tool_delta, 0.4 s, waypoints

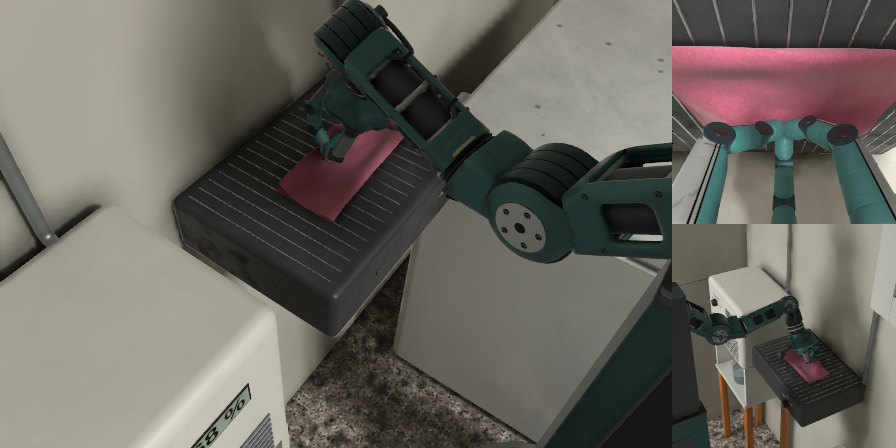R 1 593 658, -36 91 22, -84 -22 -50, 0, tips 0 -8 147, 6 4 147, -7 4 147. Camera 1618, 2 76 65, 100 -2 0

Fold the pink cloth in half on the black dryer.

R501499499500500500522t500520487i473485476m527484477
